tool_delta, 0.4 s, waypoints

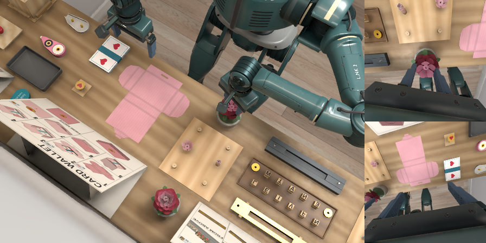R -121 869 565, 0 100 0, -83 0 56, 110. L 170 1000 434, 0 100 0, -62 0 78, 43. Base. Camera 1120, 1 94 35, 100 -2 0

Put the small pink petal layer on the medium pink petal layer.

L501500504500500500499 B500500500
